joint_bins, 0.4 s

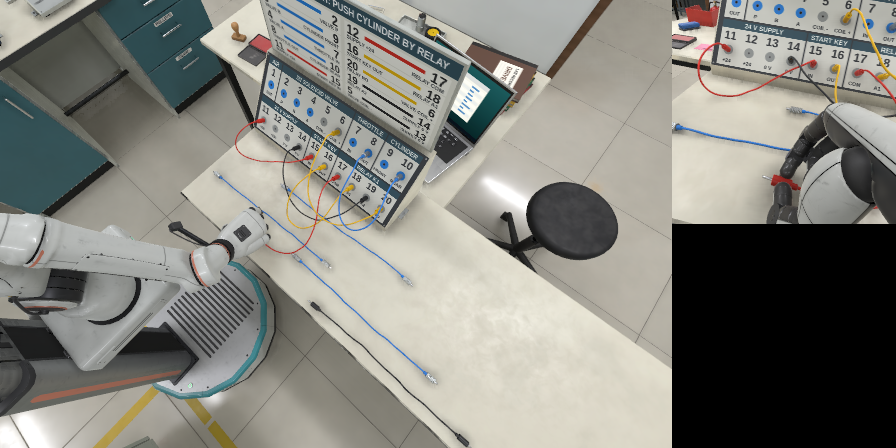R joints 46 10 141 67 48 -110, 442 -122 19, 6 45 -89, 99 -14 -1, 0, tips 24 52 154, 26 80 156, 9 64 89, -14 61 80, -31 60 73. Torso joints 474. Base. Camera 399 -587 892, 24 26 -93, 65 -76 -5

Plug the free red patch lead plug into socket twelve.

109 106 128 106 100 192 0 129 131 127 129 125 127 128 128 128 128 128 128 128 128 128 128 128 128 128
